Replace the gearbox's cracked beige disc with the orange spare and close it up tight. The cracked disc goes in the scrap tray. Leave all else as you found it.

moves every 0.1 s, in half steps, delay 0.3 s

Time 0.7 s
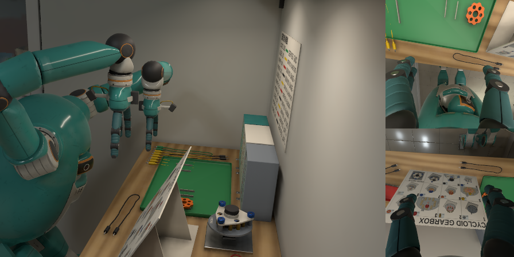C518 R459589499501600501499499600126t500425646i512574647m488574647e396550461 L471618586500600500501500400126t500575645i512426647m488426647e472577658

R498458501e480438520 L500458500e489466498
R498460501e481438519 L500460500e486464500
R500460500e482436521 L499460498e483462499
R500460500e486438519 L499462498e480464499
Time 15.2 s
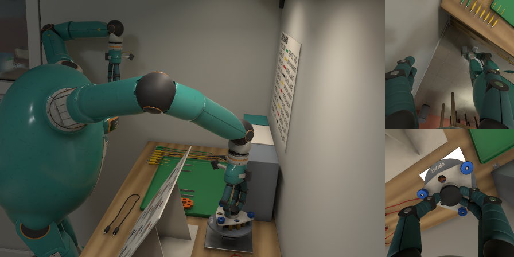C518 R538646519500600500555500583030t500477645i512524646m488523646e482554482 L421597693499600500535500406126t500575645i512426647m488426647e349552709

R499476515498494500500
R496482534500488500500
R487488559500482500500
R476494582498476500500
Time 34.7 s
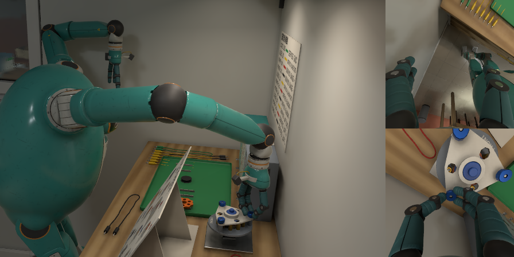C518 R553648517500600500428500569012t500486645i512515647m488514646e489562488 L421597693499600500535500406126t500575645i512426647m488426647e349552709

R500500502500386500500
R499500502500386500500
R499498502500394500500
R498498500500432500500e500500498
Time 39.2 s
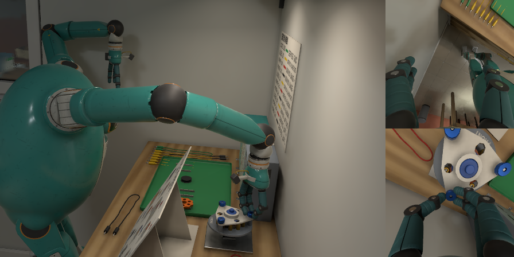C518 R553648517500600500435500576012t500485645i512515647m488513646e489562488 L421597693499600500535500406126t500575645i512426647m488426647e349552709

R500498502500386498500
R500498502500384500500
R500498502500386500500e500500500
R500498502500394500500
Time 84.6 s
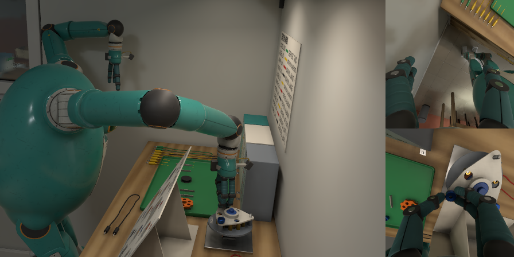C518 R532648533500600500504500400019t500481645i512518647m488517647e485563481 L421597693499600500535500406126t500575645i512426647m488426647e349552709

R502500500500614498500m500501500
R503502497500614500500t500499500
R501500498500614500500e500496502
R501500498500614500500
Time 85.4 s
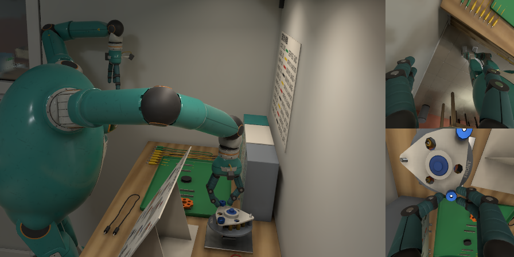C518 R533648533500600500401500510023t500479645i512520647m488520647e485562482 L421597693499600500535500406126t500575645i512426647m488426647e349552709

R499500496500614500500
R498500499500606500500e499490502
R498500499500566500500
R500500500500524500500
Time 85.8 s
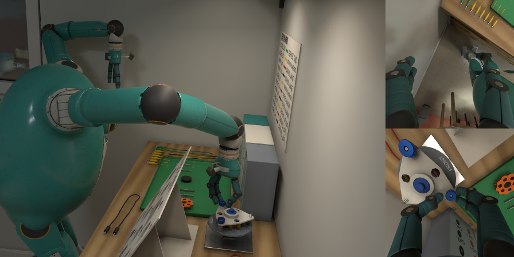C518 R533648532500600500443500582023t500479645i512520647m488520647e485561482 L421597693499600500535500406126t500575645i512426647m488426647e349552709

hold
hold
R500498500500496500500t500504500i500496500m500496500
R500498502500492500500t500505500i500495500m500495500
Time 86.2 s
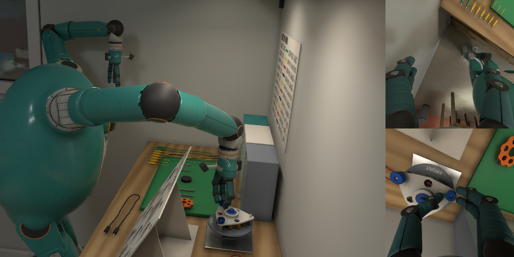C518 R533648532500600500470500595023t500479645i512520647m488520647e485560482 L421597693499600500535500406126t500575645i512426647m488426647e349552709

R500500502500492500500t500505500i500495500m500495500
R500500500500484500500t500505500i500494500m500495500
R500500500500448500500t500501500i500499500m500499500
R502500500500410500500t500504498i500496498m500497498
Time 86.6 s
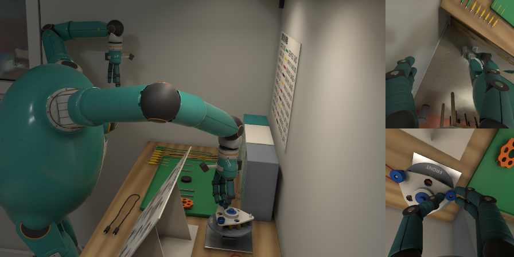C518 R533648532500600500466500594016t500483646i512516647m488516647e485560482 L421597693499600500535500406126t500575645i512426647m488426647e349552709

R502502501500392500500t500508496i500493497m500494497
R500500502500388500500t500511495i500491496m500493497
R500500502500386500500e500500500
R500500502500386500500i500491497m500493498
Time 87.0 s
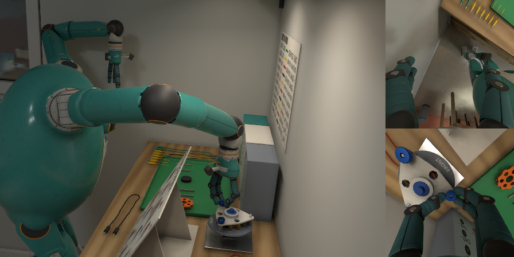C518 R533648532500600500420500560013t500485645i512516647m488514646e485561482 L421597693499600500535500406126t500575645i512426647m488426647e349552709

R500498502500388500500t500509497
R499498502500388500500
R499498502500386500500e500500500
R499500502500386500500
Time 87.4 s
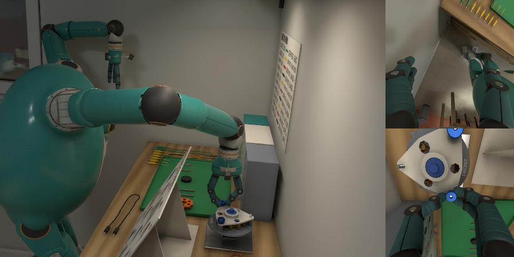C518 R533648533500600500402499480012t500485645i512515646m488514646e485562482 L421597693499600500535500406126t500575645i512426647m488426647e349552709

R499500502500388500500
R498500500500388500500
R498500500500386500500e497500497
R498498499500386500500
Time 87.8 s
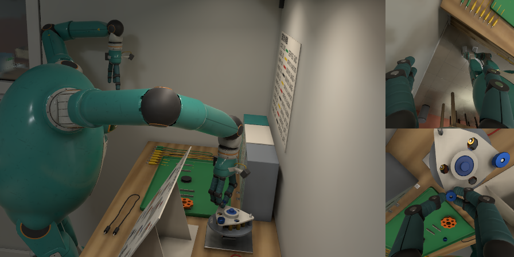C518 R532648533500600499450499413012t500485645i512515647m488514646e485563482 L421597693499600500535500406126t500575645i512426647m488426647e349551709

R498500499500388500500
R500500498500396500500
R500500500500434500500
R500500500500476500500
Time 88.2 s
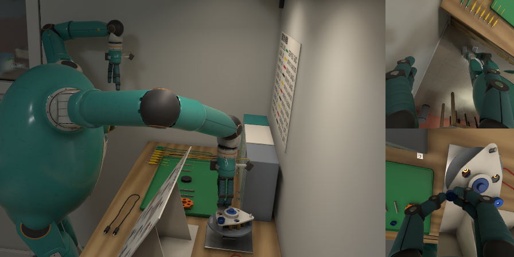C518 R532648533500600500533499405012t500485645i512515647m488514646e485563481 L421597693499600500535500406126t500575645i512426647m488426647e349551709

hold
hold
R500500500500504500500t500507497i500494498m500495498
R500500500500514500500t500502499i500498499m500498499e501492504
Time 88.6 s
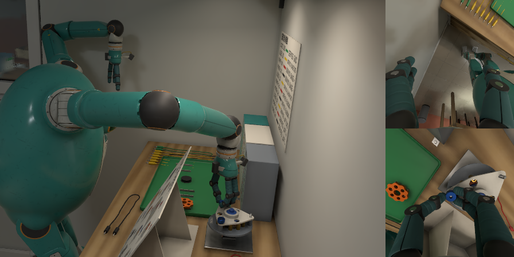C518 R532648533500600500559500419012t500485645i512515647m488514646e484564480 L421597693499600500535500406126t500575645i512426647m488426647e349551709

R502500501500552500500t500499500i500501500m500501500
R502500501500592500500t500498500i500502500m500502500
R502500501502610500500t500497500i500504500m500503500
R502500501502614500500t500496500i500504500m500503500
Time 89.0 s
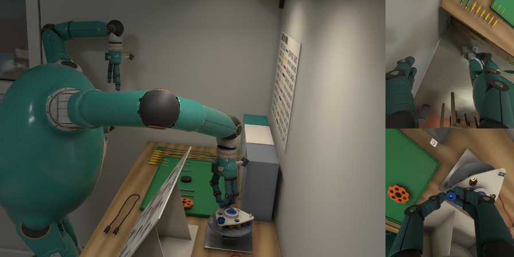C518 R532648533500600499544499410014t500484645i512515647m488514646e485563481 L421597693499600500535500406126t500575645i512426647m488426647e349551709

R502500500500614500500i500504500m500503500e504492507
R502500500500614500500t500498500i500502500
R502498500500614500500
R501500498500614500500
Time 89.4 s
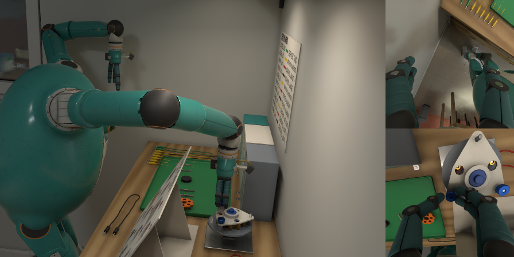C518 R532648533500600500462500408021t500480645i512519647m488518647e485563481 L421597693499600500535500406126t500575645i512426647m488426647e349552709

R501500498500614500500
R501500498500614500500e501492504
R500500498500614500500t500499500
R500500500500614500500
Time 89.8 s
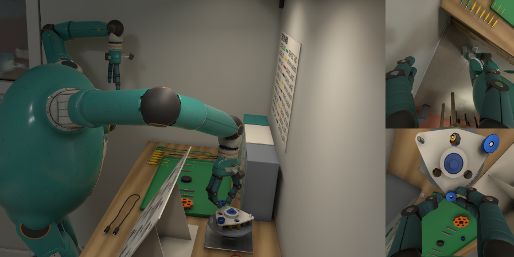C518 R533648533500600500405500468023t500480645i512520647m488519647e485562482 L421597693499600500535500406126t500575645i512426647m488426647e349552709

R500500498500614500500
R499500496500614500500
R500500498500614500500e499490502
R498500499500606500500
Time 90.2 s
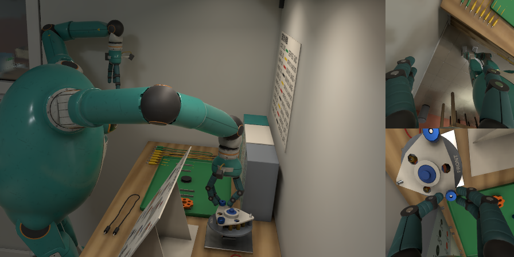C518 R533648532500600500414500551024t500479645i512520647m488519647e485561482 L421597693499600500535500406126t500575645i512426647m488426647e349552709

R500500500500566500500
R500502498500524500500
R500500500
hold
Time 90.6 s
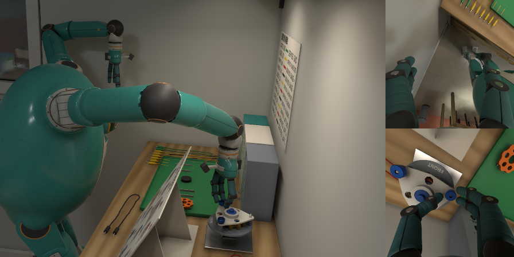C518 R533648532500600500468500595024t500479645i512520647m488519647e485560482 L421597694499600500535500406126t500575645i512426647m488426647e349552709

Rt500504500i500496500m500496500
R500500500500496500500t500505500i500495500m500495500
R500500500500494500500i500495500m500495500
R500500500500492500500t500505500i500495500m500495500
R500500500500484500500t500505500i500499500m500495500
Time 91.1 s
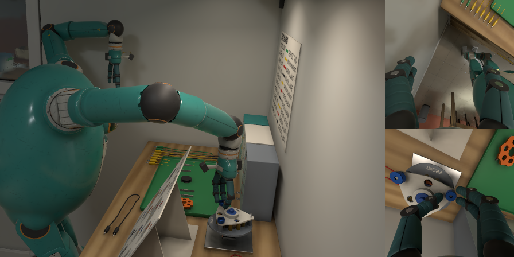C518 R533648532500600500469500595021t500480645i512519647m488518647e485560482 L421597693499600500535500406126t500575645i512426647m488426647e349552709

R500500500500448500500t500501499i500498499m500499499
R502500500500410500500t500505498i500495498m500496498
R502500501500392500500t500508496i500491497m500494497
R500500502500388500500i500493498e503500503
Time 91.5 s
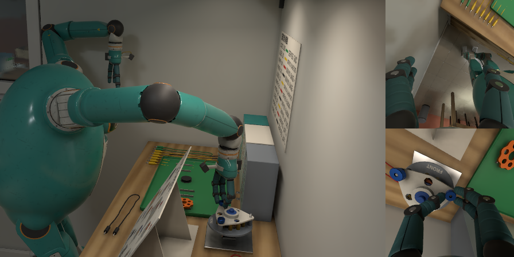C518 R533648532500600500458500591014t500484646i512516647m488514647e484560482 L421597693499600500535500406126t500575645i512426647m488426647e349552709

R500500502500386500500i500492497
R500500502500386500500t500508497i500492497m500493498
R500500502500386500500t500509497
R500500502500388500500m500493497
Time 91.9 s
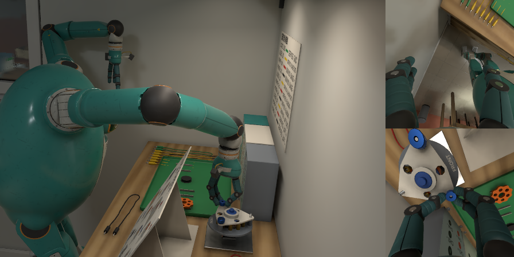C518 R533648532500600500405500532012t500485645i512515647m488514646e485561482 L421597693499600500535500406126t500575645i512426647m488426647e349552709

R499500502500388500500e500500500
R498500500500386500500t500509496
R498500500500386500500
R498500500500388500500
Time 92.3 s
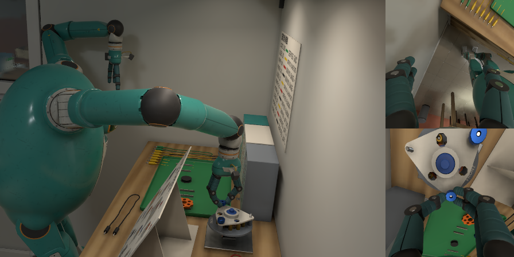C518 R533648533499600500413500450012t500485645i512515647m488513646e485562482 L421597693499600500535500406126t500575645i512426647m488426647e349552709

R498500500500388500500e498496499
R498498500500386500500
R498500500500386500500
R500500498500396500500
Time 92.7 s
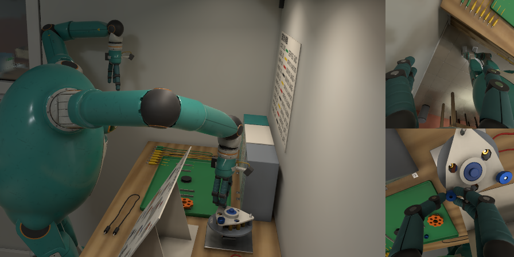C518 R532648533500600500480500402012t500485645i512515646m488513646e485563481 L421597693499600500535500406126t500575645i512426647m488426647e349552709

R500498498500434500500
hold
R500500500500496500500
hold
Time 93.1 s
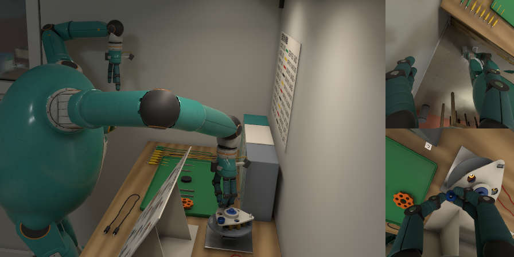C518 R532648533500600500555500416012t500485645i512515646m488513646e484564480 L421597693499600500535500406126t500575645i512426647m488426647e349552709

Rt500507498i500494498m500495499
R500500500500504500500t500502499i500498499m500498499
R500500500500514500500t500499500i500501500m500501500
R502500501500552500500t500498500i500502500m500502500
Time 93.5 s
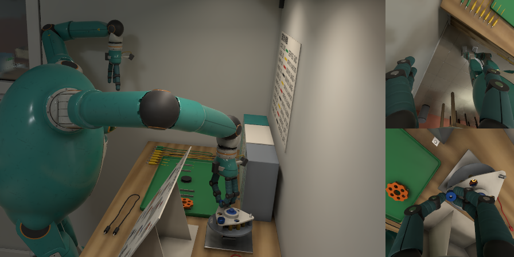C518 R532648533500600500559500419012t500485645i512515646m488513646e484564480 L421597693499600500535500406126t500575645i512426647m488426647e349552709

R502500501500592500500t500497500i500503500m500503500e501492504
R502500501502610500500t500497500i500504500m500503500
R502500501502614500500
R502502500500614500500
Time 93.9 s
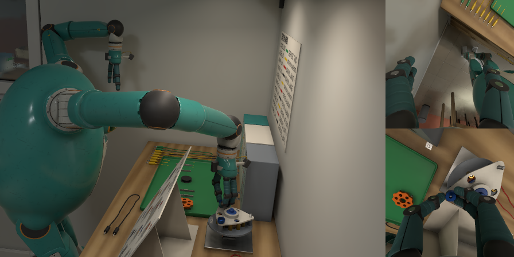C518 R532648533500600499525499403017t500482645i512517647m488516646e485563481 L421597693499600500535500406126t500575645i512426647m488426647e349552709

R502500500500614500500t500499500m500501500e501492504
R502498500500614500500t500499500m500502500
R502498500500614500500t500499500
R501500498500614500500
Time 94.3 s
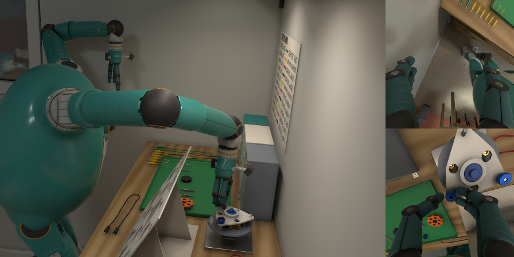C518 R533648533500600500443500418021t500480645i512520647m488518646e485562481 L421597693499600500535500406126t500575645i512426647m488426647e349552709

R501502498500614500500t500499500
R500500498500614500500e501490506
R500500498500614500500
R500500498500614500500
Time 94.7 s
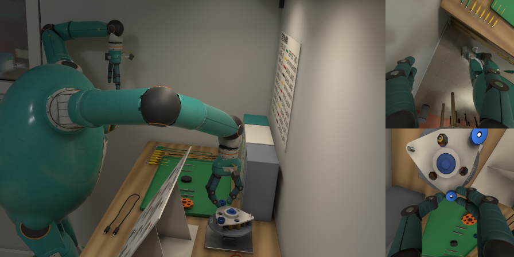C518 R533648533500600500401500489023t500479645i512520647m488520646e485562482 L421597693499600500535500406126t500575645i512426647m488426647e349552709

R499502496500614500500
R500500498500612500500
R498500499500606500500
R498500500500568500500
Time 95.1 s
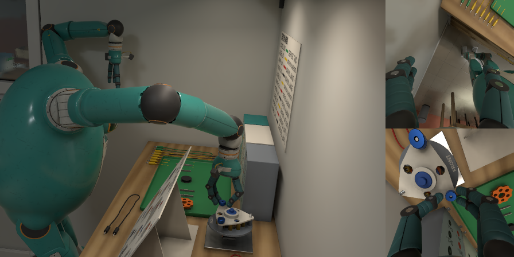C518 R533648532500600500427500568024t500479645i512520647m488520646e485561482 L421597693499600500535500406126t500575645i512426647m488426647e349552709

R500500500
hold
hold
R500500500500496500500t500504500i500496500m500496500
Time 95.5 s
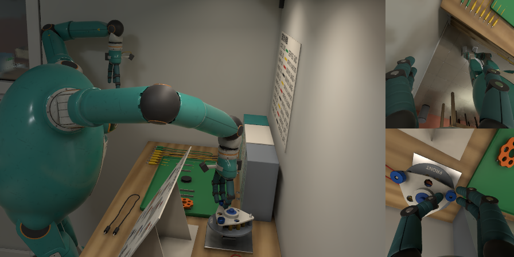C518 R533648532500600500470500595024t500479645i512520647m488520646e485561482 L421597693499600500535500406126t500575645i512426647m488426647e349552709

R500500500500494500500t500510500i500495500m500495500
R500500500500492500500t500504500i500495500
R500500500500484500500t500505500i500495500m500495500e500496502
R500500500500448500500t500499500i500500499m500495500
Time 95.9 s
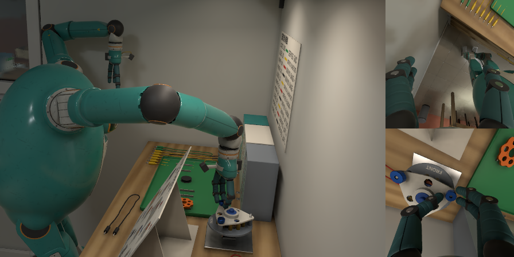C518 R533648532500600500467500594018t500482645i512518647m488517647e485561482 L421597693499600500535500406126t500575645i512426647m488426647e349552709

R500500502500410500500t500503499i500497499m500498499
R500500502500392500500t500508497i500495498m500497498
R500500502500388500500t500512495i500491497m500495497e500500500
R500500502500386500500t500512495m500494498
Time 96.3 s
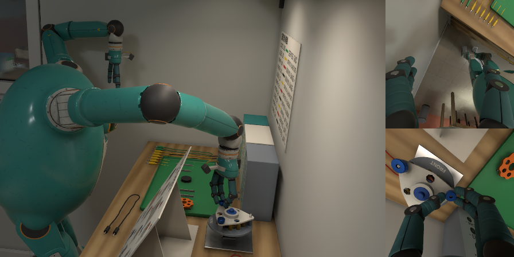C518 R533648532500600500434500575015t500483646i512516647m488514647e485561482 L421597694499600500535500406126t500575645i512426647m488426647e349552709

R500498502500386500500
R499498502500388500500
R499498502500388500500e500500500
R498498500500388500500
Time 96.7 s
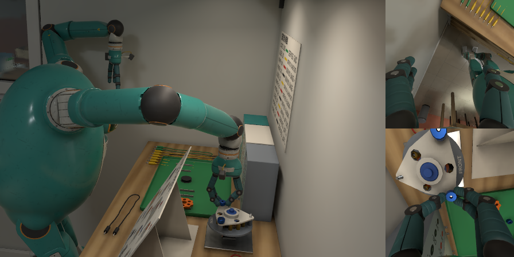C518 R533648533500600500400500500012t500486645i512515646m488514646e485562482 L421597693499600500535500406126t500575645i512426647m488426647e349552709

R498498500500386500500
R498500500500386500500
R498500500500386500500e500498500
R498498499500388500500
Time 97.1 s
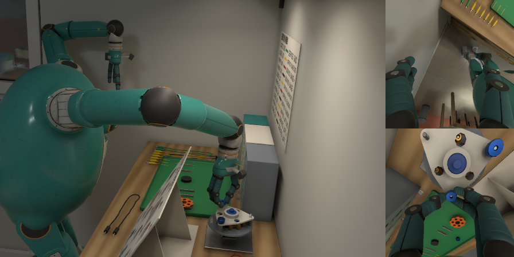C518 R532648533500600500433500426012t500486645i512515646m488514646e485563481 L421597694499600500535500406126t500575645i512426647m488426647e349552709

R498498499500388500500
R498500499500388500500
R500500498500394500500
R500498498500434500500
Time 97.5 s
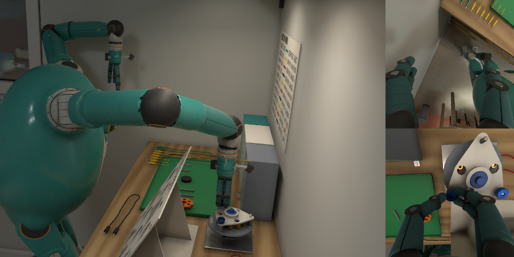C518 R532648533500600500512500401012t500486645i512515646m488514646e485563481 L421597693499600500535500406126t500575645i512426647m488426647e349552709

R500500498500476500500
hold
hold
R502498500500504500500t500508497i500494498m500495498
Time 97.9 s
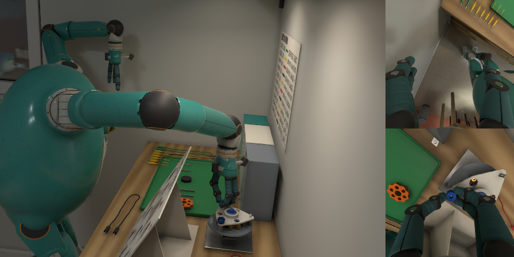C518 R532648533500600500559500419012t500486645i512515646m488514646e484564480 L421597693499600500535500406126t500575645i512426647m488426647e349552709

R502498500500514500500t500503499i500498499m500498499
R502500500500552500500t500499500i500501500m500501500e501492504
R502500501500592500500t500498500i500502500m500502500
R502500501500610500500t500497500i500504500m500504500
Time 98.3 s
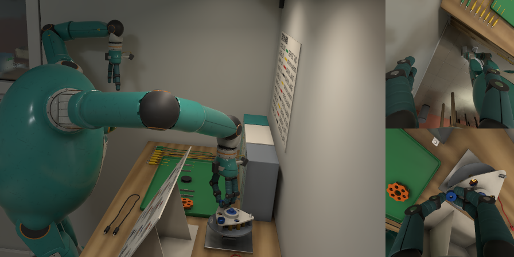C518 R532648533500600500555500417012t500485645i512515646m488514646e484564480 L421597693499600500535500406126t500575645i512426647m488426647e349552709

R502500501500614500500t500497500i500504500m500504500
R502500500500614500500e501494504
R500500500500614500500t500498500
R502500500500612498500
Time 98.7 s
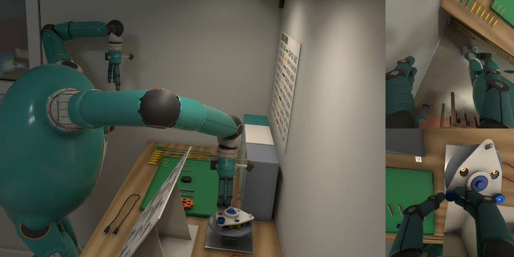C518 R532648533500600500482500402019t500482646i512518646m488518646e485563481 L421597693499600500535500406126t500575645i512426647m488426647e349552709

R502504500500614500500t500499500m500501500
R502500500500614500500t500499500e501492504
R501498498500614500500
R500498498500614500500
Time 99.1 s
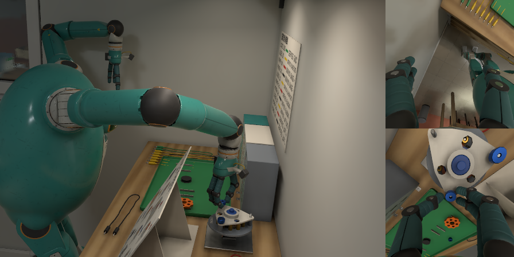C518 R533648533500600500414500449023t500480646i512520646m488519647e485562481 L421598693499600500535500406126t500575645i512426647m488426647e350551709

R500500498500614500500
R500500498500614500500
R500500498500614500500e498492500
R499500496500614500500
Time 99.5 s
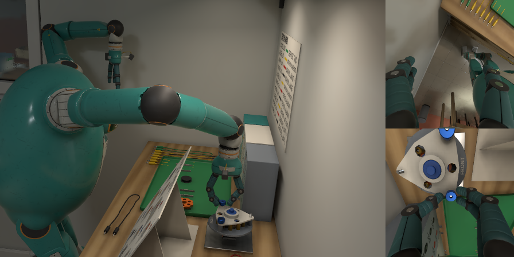C518 R533648532500600500405500532024t500479646i512520646m488520647e485561482 L421597693499600500535500406126t500575645i512426647m488426647e349551709

R500500498500606500500
R500500500500566500500
R500500500
hold
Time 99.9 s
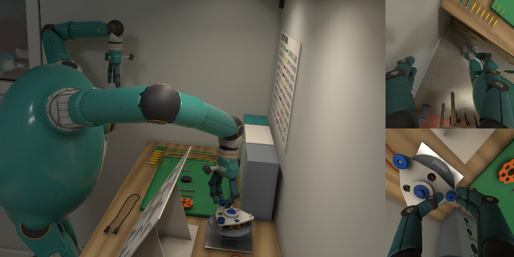C518 R533648532500600500460500592024t500479646i512520646m488520647e484560482 L421597693499600500535500406126t500575645i512426647m488426647e349552709

R500500500500500500500
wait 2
R500500500500496500500t500505500i500496500m500496500
R500500500500492500500i500495500m500495500
R500500500500492500500t500505500m500495500
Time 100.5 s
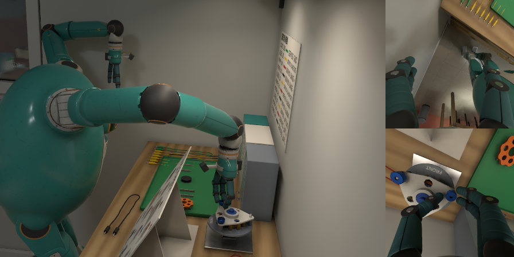C518 R533648532500600500470500595024t500479646i512520646m488520647e484561482 L421597693499600500535500406126t500575645i512426647m488426647e349552709

R500500500500486500500t500505500i500495500m500495500
R500500500500448500500t500505500i500500499m500495500
R500500502500408500500t500502499i500498499m500499499e500498502
R500500502500392500500t500506497i500495498m500496498
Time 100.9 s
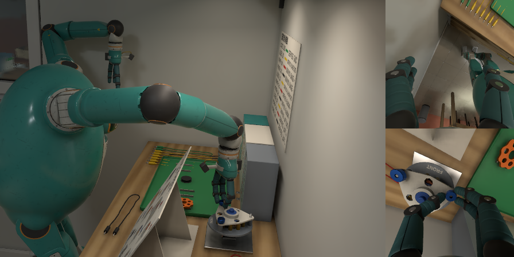C518 R533648532500600500463500593015t500484646i512516647m488515647e485561482 L421597693499600500535500406126t500575645i512426647m488426647e349552709

R500500502500388500500t500510495i500491497m500493497
R500500502500386500500t500511495
R500500502500386500500m500492497e502502501
R499500502500388500500
